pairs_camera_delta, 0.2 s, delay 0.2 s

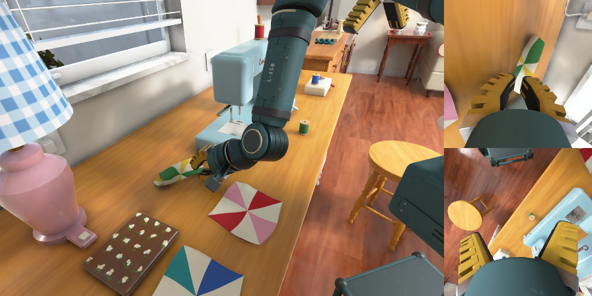R 341 -264 547, 4 84 54, -96 18 -21, 87. L -49 50 590, -66 31 69, -54 -83 -14, 11. Camera 402, -4 -84 -54

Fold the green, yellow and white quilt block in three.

R: position x=+0 y=+0 z=+0 | L: position x=-16 y=-23 z=-11 rotation rx=-10.6 ry=+11.6 rz=-8.5 grip=+12
